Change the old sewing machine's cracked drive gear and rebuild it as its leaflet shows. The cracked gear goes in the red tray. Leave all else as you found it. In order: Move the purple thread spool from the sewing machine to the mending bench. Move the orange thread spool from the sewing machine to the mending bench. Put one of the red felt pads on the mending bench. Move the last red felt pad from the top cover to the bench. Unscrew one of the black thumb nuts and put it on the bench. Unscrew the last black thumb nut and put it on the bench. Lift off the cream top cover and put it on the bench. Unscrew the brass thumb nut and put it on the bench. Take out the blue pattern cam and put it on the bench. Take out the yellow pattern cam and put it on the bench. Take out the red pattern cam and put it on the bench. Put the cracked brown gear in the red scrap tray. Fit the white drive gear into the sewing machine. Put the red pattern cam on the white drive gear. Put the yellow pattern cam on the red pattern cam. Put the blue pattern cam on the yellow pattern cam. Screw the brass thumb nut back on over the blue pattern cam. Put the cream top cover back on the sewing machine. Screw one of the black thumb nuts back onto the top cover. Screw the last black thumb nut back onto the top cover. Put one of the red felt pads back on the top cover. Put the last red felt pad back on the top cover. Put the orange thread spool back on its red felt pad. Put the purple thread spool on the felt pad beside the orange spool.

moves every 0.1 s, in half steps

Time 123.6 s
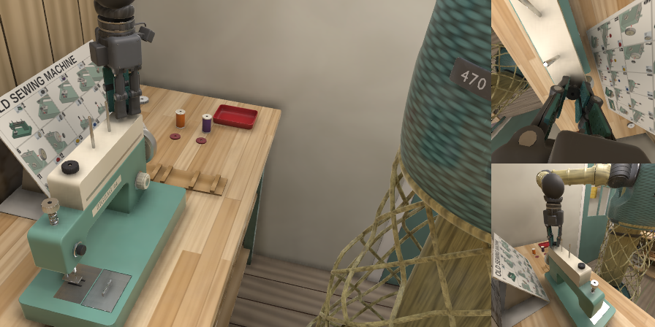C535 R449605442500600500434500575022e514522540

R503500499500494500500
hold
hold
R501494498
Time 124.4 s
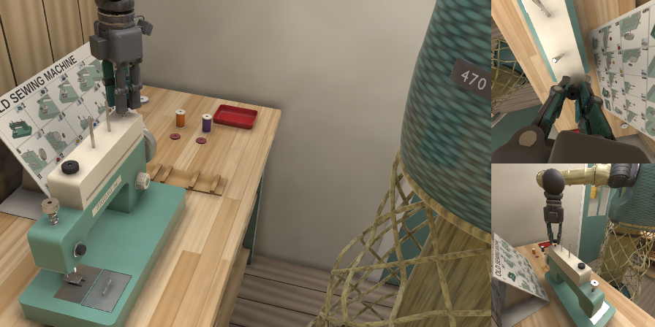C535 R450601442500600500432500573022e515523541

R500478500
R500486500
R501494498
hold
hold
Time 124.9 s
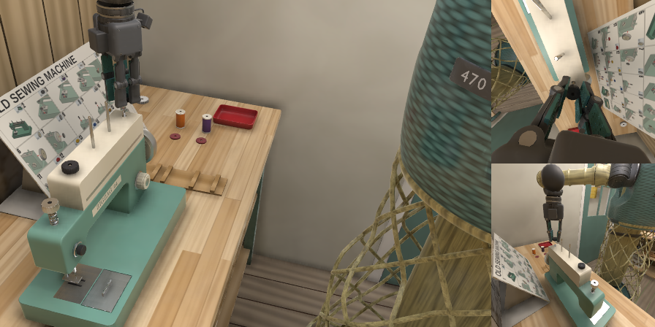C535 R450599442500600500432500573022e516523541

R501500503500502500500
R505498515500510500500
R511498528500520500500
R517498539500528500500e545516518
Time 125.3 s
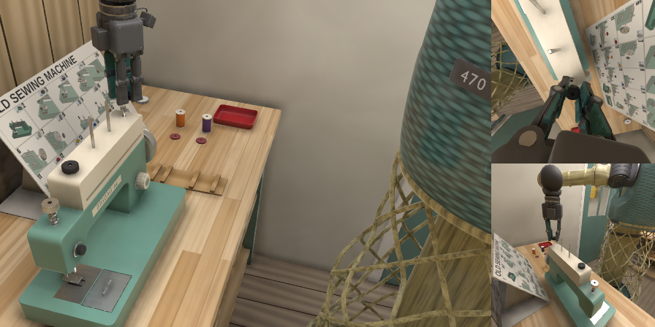C535 R450599445500600500438500578022e520525543

R519496544500534500500
R520496549503536499500
R518496548503534499500
R518502548501534498500e559528513
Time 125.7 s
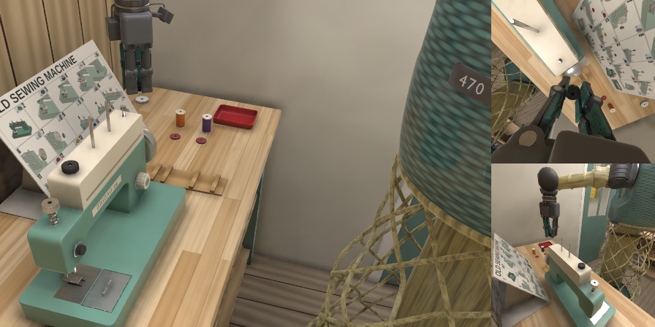C535 R454598456500600500460500592022e532530547

R518504548500534500500
R517506545500534500500
R517508545502534501500
R514508542502536501500
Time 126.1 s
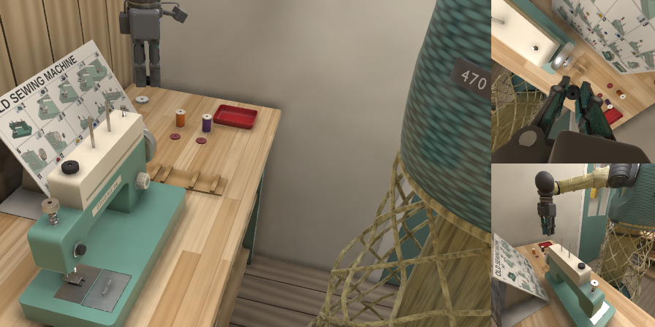C535 R458600467500600500486500599022e545536549

R512512539500536500500
R509516536500534500500
R508518533502534501500
R507518531503534499500
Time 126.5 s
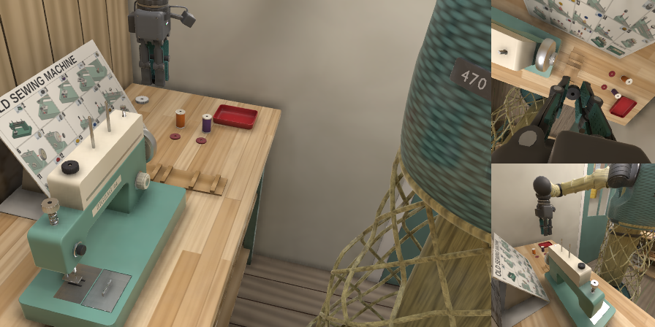C535 R460603475500600500513500599022e554539550

R506520528501534498500
R504522527500534500500
R505524526500534500500
R504526523502534501500
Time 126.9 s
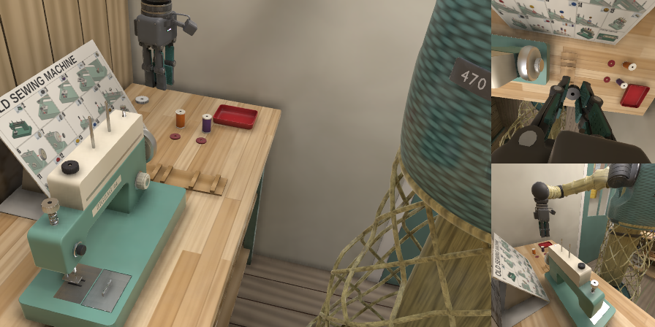C535 R461608482501600500539500592022e559541551

R502526522501534503500
R502528522500534500500
R502530522500534500500
R502532522500534500500e517518496
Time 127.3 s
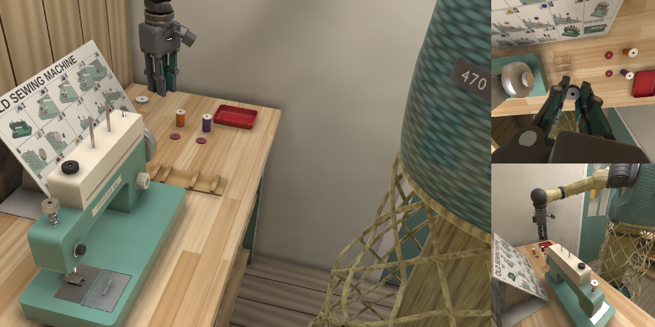C535 R461615487501600500562499579022e562543550

R502532522500534500500
R502530522501534503500
R501530524502534501500
R501532524500534500500
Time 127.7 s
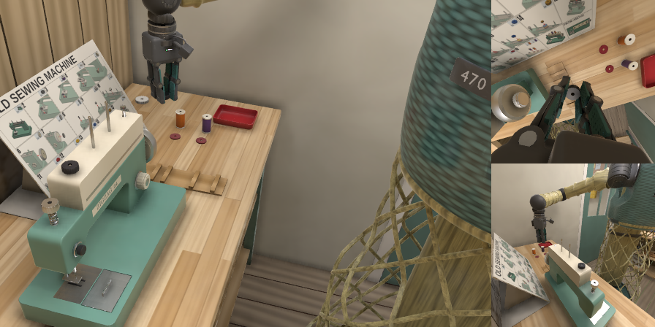C535 R461622492501600500580499560022e565547550

R500532522500534500500
R502532522500534500500
R502530522501534503500e516522493
R502532522501534503500
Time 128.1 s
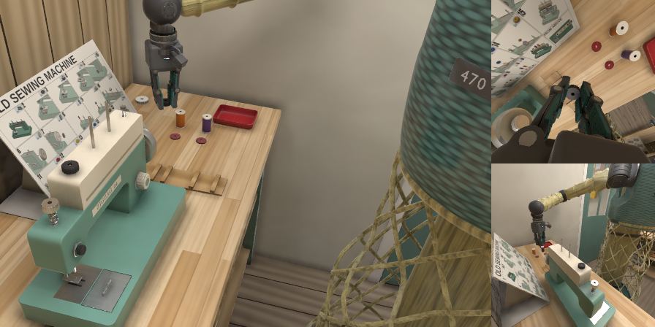C535 R461630498500600500593500537022e568550549

R502534522500534500500
R500532522500534500500
R501532524502534501500e512524492
R501532524502534501500
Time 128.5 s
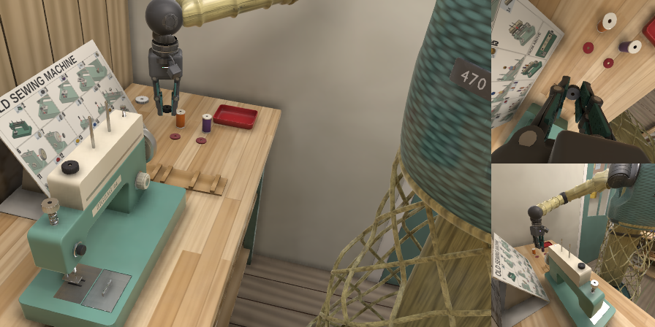C535 R461637503500600500599499511022e570555548

R500534522500536500500
R500534517499534502500
R501536513499532502500
R502538512500522500500
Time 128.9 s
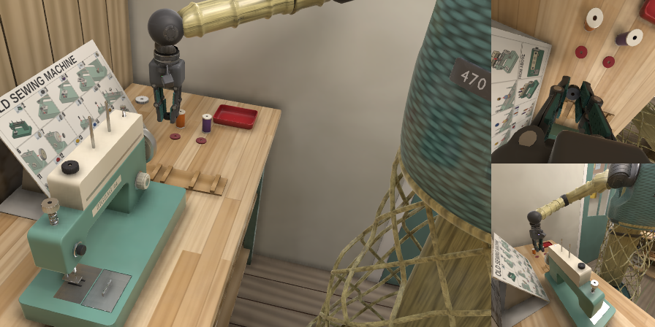C535 R461646507500600500599500484022e571559546

R502544512502512501500e500520494
R501548509
R502550505500500500500
R501550503e492514493
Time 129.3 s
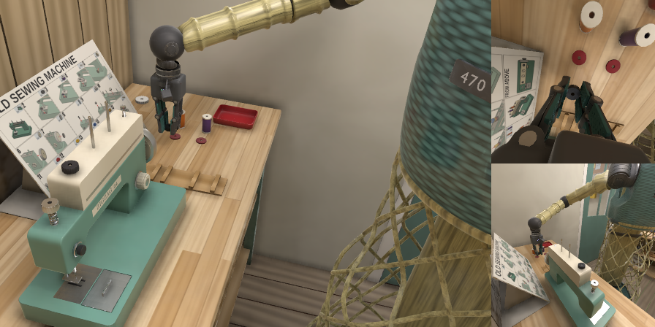C535 R461656509500600500598500479022e570563545

R502548501
R503540499
R500528500
R501514498
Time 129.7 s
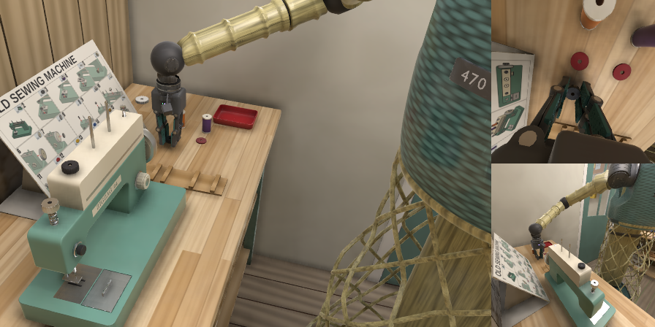C535 R461666510500600500598500479022e568565544

R501502498
hold
hold
R501504498
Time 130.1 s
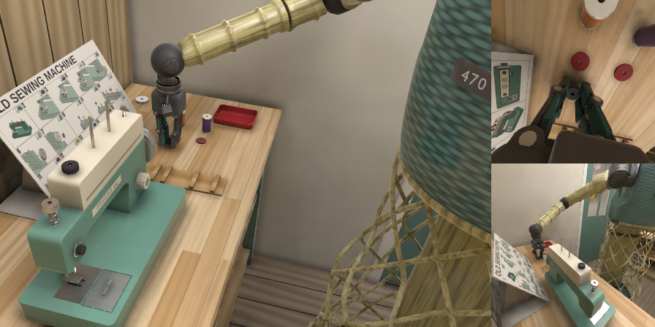C535 R461666510500600500598500479022e568566544

R499510497
R498512499e500512496
R498510499
R501504498
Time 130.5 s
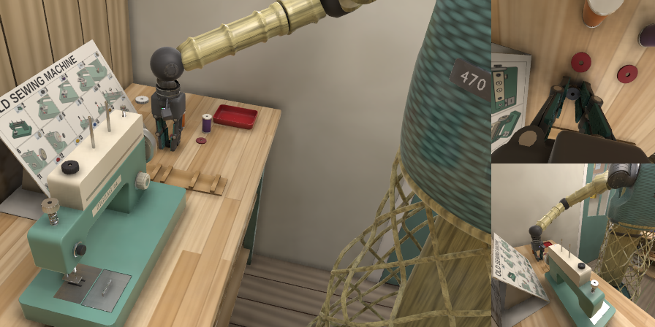C535 R461669510500600500598500479022e568567543

hold
hold
hold
R501500498500500500516
hold
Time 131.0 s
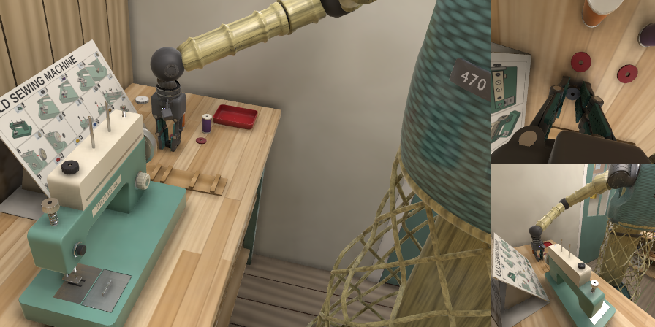C535 R461669509500600500598500479031e568567543

hold
hold
hold
hold
R500482500500506500500
